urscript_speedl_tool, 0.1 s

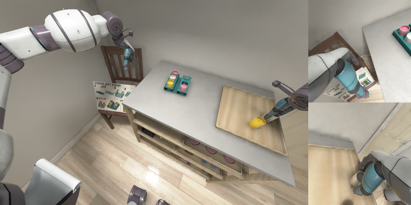R 644 473 294, 0 100 -1, 93 0 36, 62, tips 21 17 153, 30 99 155, 6 100 154. L -168 408 635, -3 92 -39, -23 -38 -90, 68, tips 22 2 154, 22 -118 154, 9 -54 93. Base. Head 22 52. Camera 1375, 0 79 61, 100 0 0

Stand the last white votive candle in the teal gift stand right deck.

speedl(in_tool([0.000, 0.000, 0.000, 0.00, 0.00, 0.00]), a=5) # right
rq_move(122) # right
set_thumb([0.000, 0.000, 0.000]) # right
set_index([0.000, 0.000, 0.000]) # right
set_middle([0.000, 0.000, 0.000]) # right
speedl(in_tool([0.000, 0.000, 0.000, 0.00, 0.00, 0.00]), a=5) # left
rq_move(111) # left
set_thumb([0.000, 0.000, 0.000]) # left
set_index([0.000, 0.000, 0.000]) # left
set_middle([0.000, 0.000, 0.000]) # left
set_base([0.000, 0.000, 0.00])
set_head([0.00, 0.00])
